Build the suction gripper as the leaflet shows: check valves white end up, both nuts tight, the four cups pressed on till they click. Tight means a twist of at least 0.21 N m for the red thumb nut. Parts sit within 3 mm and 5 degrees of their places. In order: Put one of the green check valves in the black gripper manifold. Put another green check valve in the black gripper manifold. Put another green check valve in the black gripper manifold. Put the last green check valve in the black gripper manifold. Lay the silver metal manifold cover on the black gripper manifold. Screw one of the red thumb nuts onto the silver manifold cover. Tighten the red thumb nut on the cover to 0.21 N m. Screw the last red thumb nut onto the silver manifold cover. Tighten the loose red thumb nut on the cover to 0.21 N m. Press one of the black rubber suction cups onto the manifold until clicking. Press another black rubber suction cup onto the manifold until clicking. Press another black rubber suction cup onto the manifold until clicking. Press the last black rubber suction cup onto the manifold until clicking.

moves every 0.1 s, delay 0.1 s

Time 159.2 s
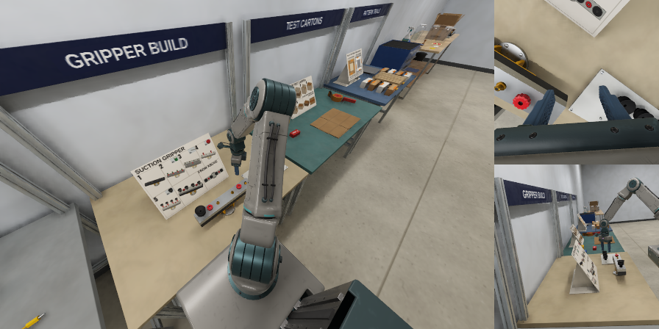C547 R488673404500600500513500599067e515551350

R539522536
R539522535
R539523534
R536524531
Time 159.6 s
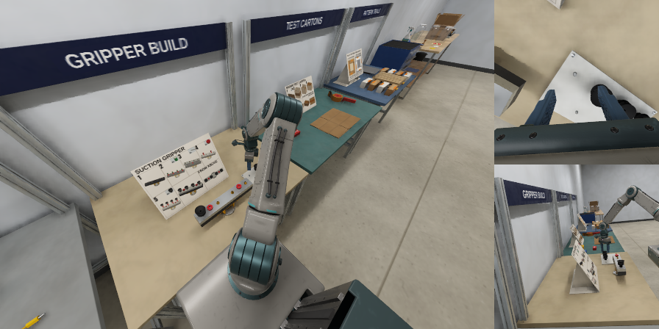C547 R507683421500600500513500599062e526568359

R524522520
R510518510
R501510503
hold
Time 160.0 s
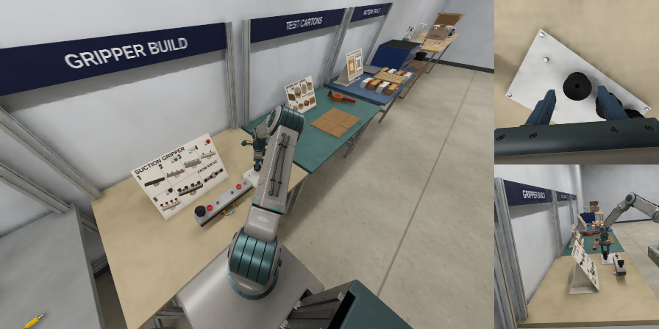C547 R515691428500600500513500599062e528575363

R500500499
R500500499
R500501500
R500504500
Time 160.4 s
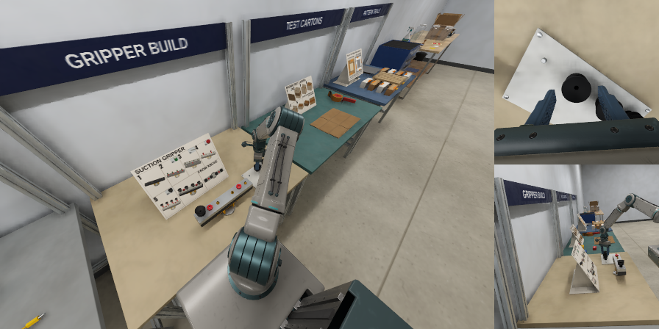C547 R515692428500600501513499599062e528576363

R499509500
R499514499
R499517499
R500514500
